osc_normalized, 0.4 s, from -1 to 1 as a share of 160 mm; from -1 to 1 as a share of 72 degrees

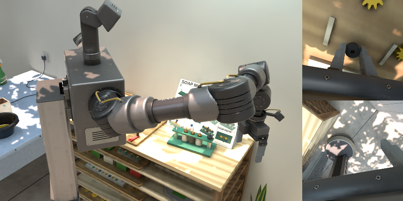R 533 -353 373, 0 0 -100, 0 -100 0, 110. L 215 720 36, 0 0 -100, -74 67 0, 28. Base. Camera -66 -1075 1029, 27 84 -47, 95 -30 2

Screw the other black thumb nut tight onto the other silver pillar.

[0.000, 0.000, 0.000, 0.000, 0.000, 0.000, -1.00, 0.192, -0.318, 0.236, -0.005, -0.001, 0.175, 0.67, 0.000, 0.000, 0.000]
